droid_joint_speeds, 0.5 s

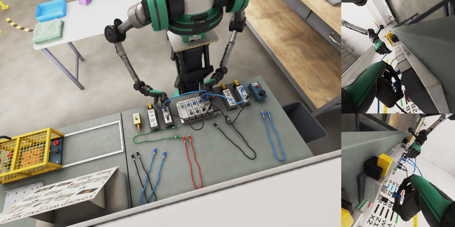R joints -46 53 -2 104 -6 37 -45, 324 -286 104, 97 9 -22, -9 100 0, 2, tips 18 34 107, 19 57 108, 6 45 63, -11 43 56, -22 42 51. L joints -21 24 -34 101 -44 20 -37, 327 -11 79, 95 -28 -15, 28 96 -2, 2, tips 17 -34 107, 18 -57 108, 7 -45 63, -10 -43 56, -22 -42 51. Torso joints 416. Base. Camera 832 -292 992, -46 3 -89, 25 96 -9

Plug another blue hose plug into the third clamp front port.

[0.00, 0.00, 0.00, 0.00, 0.00, 0.00, 0.00, 1.00, 0.000, 0.000, 0.000, 0.000, 0.000, 0.000, 0.000, 0.000, 0.000, 0.000, 0.000, 0.000, 0.000, 0.000, 0.000, 0.00, -0.04, 0.01, -0.06, 0.00, 0.04, -0.03, 1.00, 0.000, 0.000, 0.000, -0.001, 0.001, -0.002, 0.000, 0.000, 0.000, 0.000, 0.000, 0.000, 0.000, 0.000, 0.000, 0.000, 0.000, 0.000, 0.000]
